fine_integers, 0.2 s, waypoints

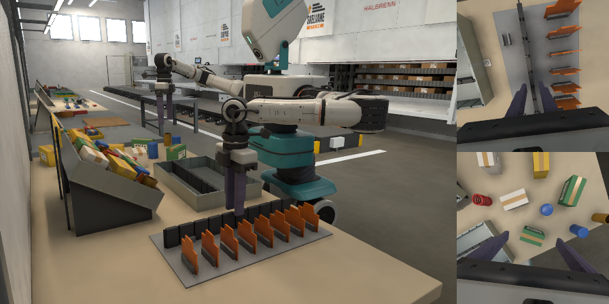R 413 -367 1037, 0 0 -100, -50 -87 0, 128. L 410 359 905, 0 0 -100, -12 99 0, 32. Base. Camera 747 1058 1259, -40 -88 -25, -91 41 1
41250,-36714,103745,30343,-8047,3,12800,40953,35935,90547,-1870,31336,23,3248,0,0,0

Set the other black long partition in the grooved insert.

41215,-36636,103817,30342,-8048,3,12800,40953,35935,88547,-1837,31384,3,3248,33,-1,-5
